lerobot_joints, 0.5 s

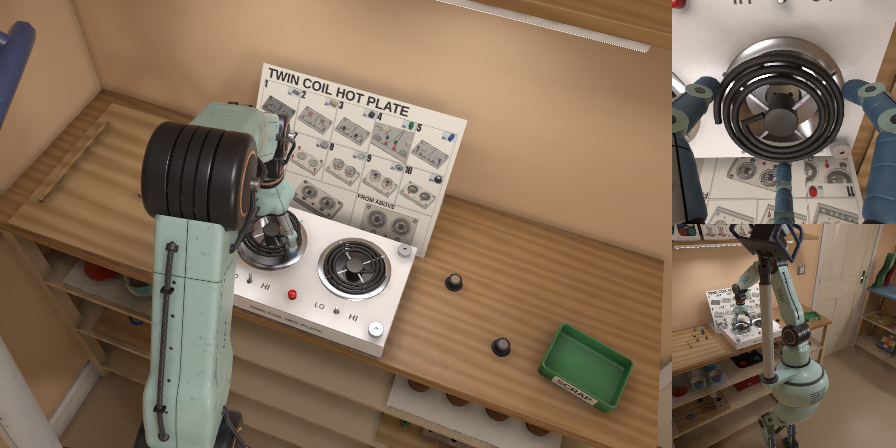R joints -13 16 110 -2 46 -46, 428 98 104, 1 1 -100, 51 86 1, 121, tips 0 -71 148, 57 33 147, -59 34 147. Torso joints 275. Base. Camera -177 -218 1030, 57 17 -80, 35 -94 5
{"j1.pos": -12.6, "j2.pos": 16.1, "j3.pos": 109.9, "j4.pos": -2.0, "j5.pos": 45.7, "j6.pos": -45.6, "grip.pos": 85, "thumb_x.pos": 0.0, "thumb_y.pos": -70.6, "thumb_z.pos": 147.9, "index_x.pos": 56.9, "index_y.pos": 32.8, "index_z.pos": 147.2, "middle_x.pos": -59.4, "middle_y.pos": 34.2, "middle_z.pos": 147.1, "t1.pos": 274.7, "forward.pos": 0.0, "left.pos": 0.0, "turn_left.pos": 0.0}

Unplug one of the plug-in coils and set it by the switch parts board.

{"j1.pos": -12.7, "j2.pos": 13.3, "j3.pos": 108.1, "j4.pos": -1.9, "j5.pos": 50.4, "j6.pos": -45.6, "grip.pos": 74, "thumb_x.pos": 0.0, "thumb_y.pos": -42.1, "thumb_z.pos": 149.0, "index_x.pos": 18.3, "index_y.pos": 11.0, "index_z.pos": 143.5, "middle_x.pos": -20.1, "middle_y.pos": 10.7, "middle_z.pos": 144.1, "t1.pos": 274.7, "forward.pos": 0.0, "left.pos": 0.1, "turn_left.pos": 0.0}
